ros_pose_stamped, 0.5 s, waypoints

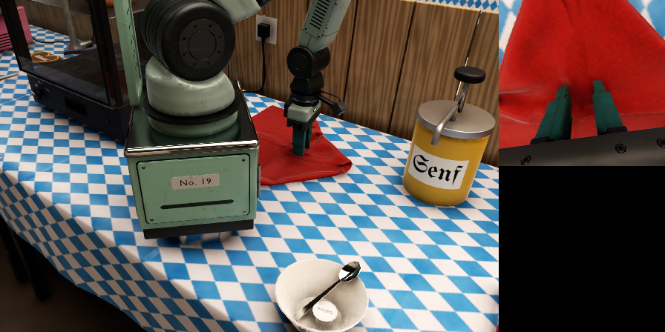R 258 183 31, 0 0 -100, -58 -82 0, 28. Camera -2 -694 573, 12 82 -55, 99 -14 0
pose: {position: {x: 0.2582, y: 0.1832, z: 0.0312}, orientation: {x: -0.953, y: 0.304, z: 0.001, w: 0.001}}
gripper: {position: 0.0284}

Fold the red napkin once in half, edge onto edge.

pose: {position: {x: 0.2655, y: 0.1876, z: 0.0139}, orientation: {x: -0.954, y: 0.301, z: 0.000, w: 0.001}}
